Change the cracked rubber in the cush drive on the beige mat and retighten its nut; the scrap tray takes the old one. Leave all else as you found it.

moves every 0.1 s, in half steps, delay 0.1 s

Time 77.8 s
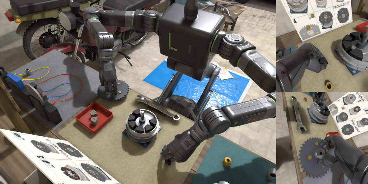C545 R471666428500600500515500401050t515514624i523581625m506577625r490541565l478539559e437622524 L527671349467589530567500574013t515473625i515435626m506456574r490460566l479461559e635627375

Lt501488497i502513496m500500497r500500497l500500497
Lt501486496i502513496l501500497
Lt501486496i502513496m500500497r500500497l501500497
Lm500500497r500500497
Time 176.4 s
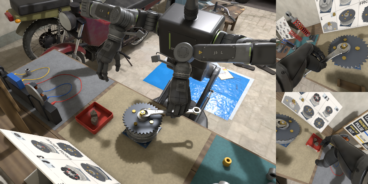C545 R474632414500600500440500420058t515510624i524583625m506584625r490540566l479539559e444599499 L530648376485599499504501600016t515470624i521439625m503439626r487442622l472441610e614586381

L492496498
L492496498501500497500
hold
L497496502500500500500
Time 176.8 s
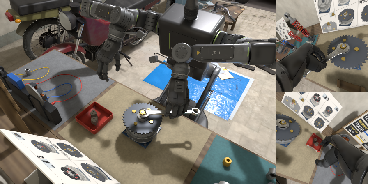C545 R474632414500600500440500420058t515510624i524583625m506584625r490540566l479539559e444599499 L529648375487599500504501600016t514470624i521439625m503439626r487442622l472441610e612585381

hold
hold
hold
L501498497500504500500
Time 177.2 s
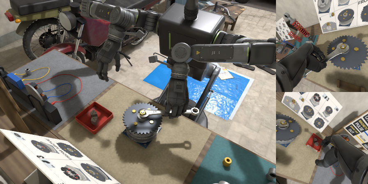C545 R474632414500600500440500420058t515510624i524583625m506584625r490540566l479539559e444599499 L528648375487599500505501600016t515470624i521439625m503439626r487442622l472441610e612586381

L502500492500510500500
L501502486500518500500
L499504479503522501500t503486496m501503498e525514495
L499506475504524500500
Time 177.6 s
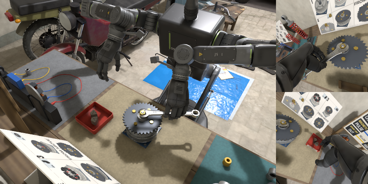C545 R474632414500600500440500420058t515510624i524583625m506584625r490540566l479539559e444599499 L528648373487599502515500599016t515471624i521440625m504440625r488443622l472441610e616588380

L498508473506526499500
L496510474506526499500
L497508476504524500500
L497506483503516501500i500504499m500501500
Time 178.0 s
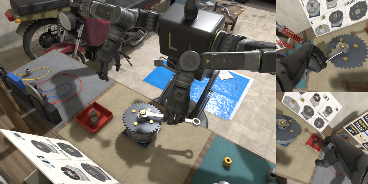C545 R474632414500600500440500420058t515510624i524583625m506584625r490540566l479539559e444599499 L528650369488599508531496595016t515471624i521440625m504441624r488443621l472441610e620591379

L499504491
Lt502485497
hold
Lm499500500
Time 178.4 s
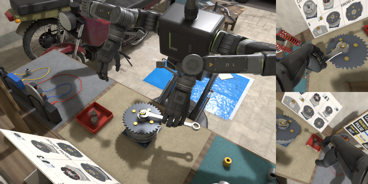C545 R474632414500600500440500420058t515510624i524583625m506584625r490540566l479539559e444599499 L528650368488599509534496594016t515472625i521441625m504441625r488443621l472441610e621592379

L499502494500506500500t502485496
L495502484502516499500
L491502473502526499500m501501500
L489502467502530499500
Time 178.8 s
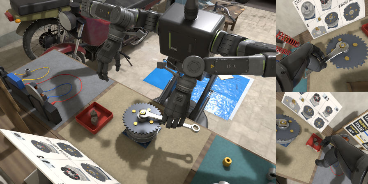C545 R474632414500600500440500420058t515510624i524583625m506584625r490540566l479539559e444599499 L527650366490599511543495590016t515472625i521441625m504441625r488444621l472441610e622594378

L491504470502526499500
L499506479500516500500m500501499
L504508488500508500500i500502499
L507508489500504500500t500484495e507502500
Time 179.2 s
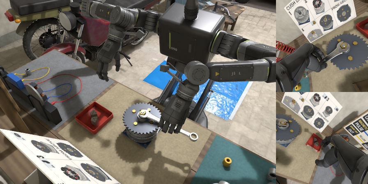C545 R474632414500600500440500420058t515510624i524583625m506584625r490540566l479539559e444599499 L526651362491599513554494584016t517473625i521442624m504442624r488444621l472441610e624597377

L506508487500504500500
L506506487500504500500r499500500
L507506489500504500500t497484496
hold
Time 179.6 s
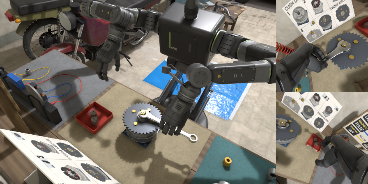C545 R473632414500600500440500420058t515510624i524583625m506584625r490540566l479539559e444599499 L527652361492599513557493582015t518472625i521442624m504442624r487444621l472441610e624597377

Lt499484496i499502499r501501500
hold
hold
L498498492500504500500t499483495i500504499m500501500r500502499
L493498488500512500500t500474490i500509497m500503499r500503499
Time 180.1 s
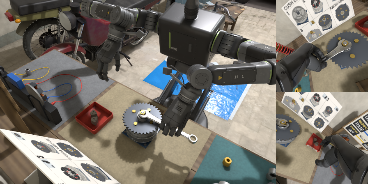C545 R474632414500600500440500420058t515510624i524583625m506584625r490540566l479539559e444598499 L527652361492599513558494581013t518470624i521443624m504442624r488444621l472441610e625598377

L488498484502520499500t501469487i500511496m500504498
L485498479502526499500t501469487m500504498l500501500
L480496475502530499500i499511496m500503499r500503499
L476494472500534500500t502474489l501503499
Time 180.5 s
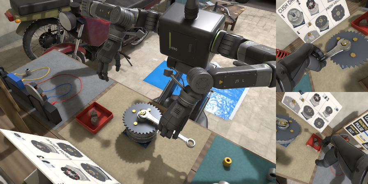C545 R474632414500600500440500420058t515510624i524583625m506584625r490540566l479539559e444598499 L525653359495599516568492573004t517465623i521445623m504446622r488446621l472441610e623600376

L472492472500534500500l501503499
L473492474500534500500
L473492479500530500500t502473488
L475490482501526502500i500508497
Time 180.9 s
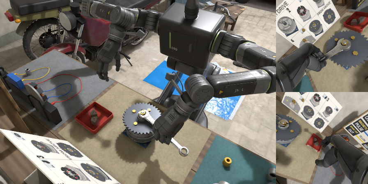C545 R474632414500600500440500420058t515510624i524583625m506584625r490540566l479539559e444598499 L522653354500599517583490555004t517466623i520447623m504448622r488448620l472443609e618603374

L483490487499516503500t502472488l500501500
hold
hold
hold
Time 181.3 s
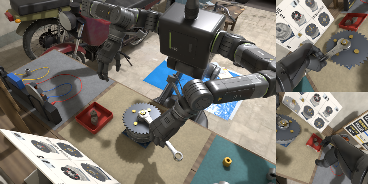C545 R474632414500600500440500420058t515510624i524583625m506584625r490540566l479539559e444598499 L520653353502599517588490547004t518466624i521447623m504448622r488448620l472443609e616605374

L481494492500512500500e478498499
L472494489500524500500
L463494485500532500500
L461492486499534503500
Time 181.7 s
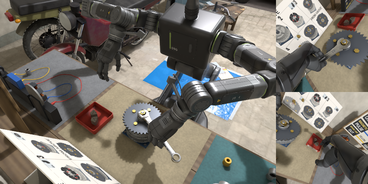C545 R474632414500600500440500420058t515510624i524583625m506584625r490540566l479539559e444599498 L518653352504598517592490538004t518466624i521447623m504448622r488448620l472444609e612606373

L457492486499536503500i499507497
L453490488499536503500t501472488r500499500
L451490492498538501500
L453492495498536501500
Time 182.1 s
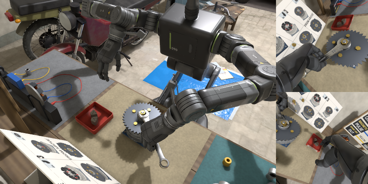C545 R474632413500600500440500420058t515510624i524583625m506584625r490540566l479539559e444599498 L512653349507598516598490516004t518466624i520448623m504448622r488448620l472444609e601610373

L464492498499524503500
L475490501501510502500
L483490503t500471487i500506497
hold
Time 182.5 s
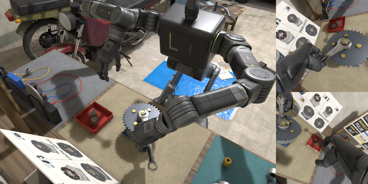C545 R474632413500600500440500420058t515510624i524583625m506584625r490540566l479539559e444599499 L509653348509598515599490502003t519467624i520449622m504448622r488447620l472444609e596611373

hold
L491490505498496501500t500473489i500504499m500499501
L499488505499492503500t499475490i500502499
L504486507501490502500t499477491i500502499m500499501
L506486506500492500500t500479492m500499500e514486501
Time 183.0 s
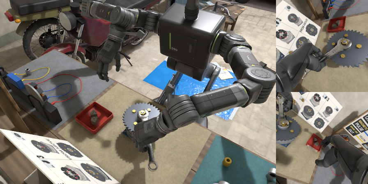C545 R474632413500600500440500420058t515510624i524583625m506584625r490540566l479539559e444599499 L510653349508599515599491505003t518466623i521448622m504447623r488447620l472444609e599611373

L504484507500494500500t501481493r500499501
L503486505500496500500t501483494m500499500
Lt501485495l501502499
L499492505500498500500t501486495r500501500
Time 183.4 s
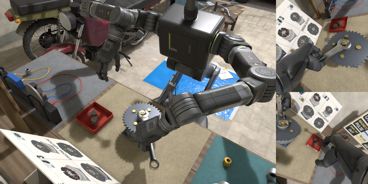C545 R473632414500600500440500420058t515510624i524583625m506584625r490540566l479539559e444599499 L511652349508599515599491509002t517463623i521447623m504446623r488446621l472442609e601609373

Lt501487496
hold
Lt501486496i499507498m500501501r500501500
L499492505t502480492i499510496m500502500r500502500
L501492506t503479491i499511495m500503499
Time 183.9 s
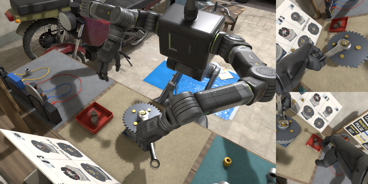C545 R474632413500600500440500420058t515510624i524583625m506584625r490540566l479539559e444599499 L511652349508598515599490510000t517462623i520447623m504447623r488448621l472442609e601609373

L503492505t503478491i500512495m500503499r500502499
hold
L500492504i500512495
L501492502i499513495
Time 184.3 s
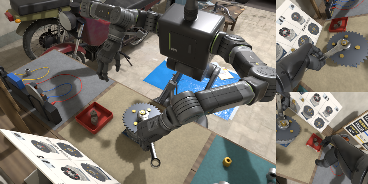C545 R474632413500600500440500420058t515510624i524583625m506584625r490540566l479539559e444599499 L511652349508598515599491510000t517460623i521446623m504450622r488450620l472443609e602609373

L502492499i499514494
L505494497
L507496496
L504498495
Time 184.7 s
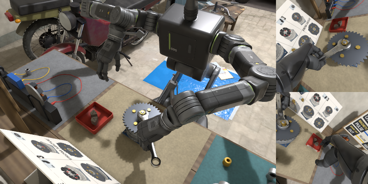C545 R473632414500600500440500420058t515510624i524583625m506584625r490540566l479539559e444599499 L512651348508599515599491510000t519458622i523447623m504450622r488450620l473444609e602609373

L503498493t501484493i497515493m500501499
L505496492t501485494i497516493m500501500
L509494492t502485494
Lt501482491i502513494
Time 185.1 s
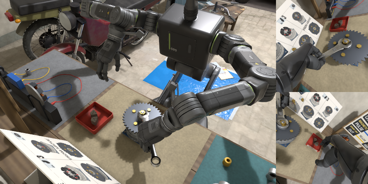C545 R473632414500600500440500420058t515510624i524583625m506584625r490540566l479539559e444599499 L513651347508599515599491510000t517457622i517447623m504450622r488450620l473444609e602609373

Lt502481491i502514494m500501500
hold
Lt501482492
Li502516493
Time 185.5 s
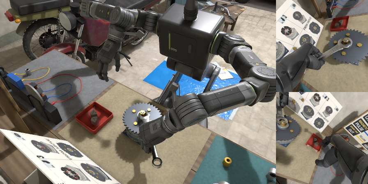C545 R474632414500600500440500420058t515510624i524583625m506584625r490540566l479539559e444599499 L513651346508598515599491510000t516456622i517446624m504451623r488450620l473444609e602609373

hold
Lm500501499
hold
L500496504
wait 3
L500496507t502483492
L498496515i503517493
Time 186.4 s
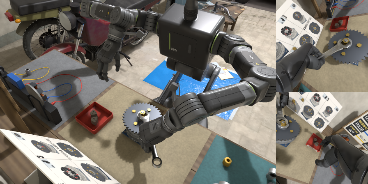C545 R474632414500600500440500420058t515510624i524583625m506584625r490540566l479539559e444599499 L513651347508598515599491510000t515456622i517446624m504451622r488450620l473444609e602609373

L496494521
L495494524
L497496525
L493496532
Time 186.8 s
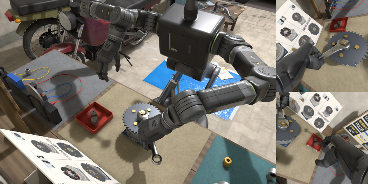C545 R474632413500600500440500420058t515510624i524583625m506584625r490540566l479539559e444599499 L512651350508599515599491510000t515456622i517446624m504451622r488450620l473444609e603608373

L493496527
L494494525i503517492
Lt502483493
hold
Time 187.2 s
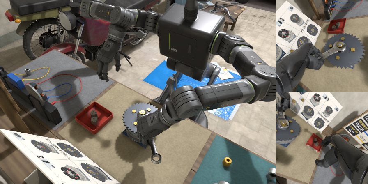C545 R474632413500600500440500420058t515510624i524583625m506584625r490540566l479539559e444599499 L512651353508599515599491510000t515456622i520447624m504451622r488450620l473444609e604608373

hold
hold
L499496505t502483492
L501496502i499517492
L502498496
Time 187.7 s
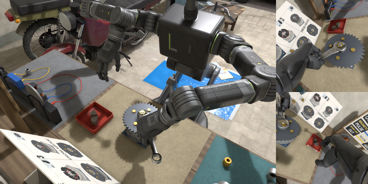C545 R474632413500600500440500420058t515510624i524583625m506584625r490540566l479539559e444599499 L512651353508598516599490510000t515456622i520447624m504451622r488450620l473444609e604608373

L505498492t503483493
L504500488
L505500485
L508498486m500502500e496498500
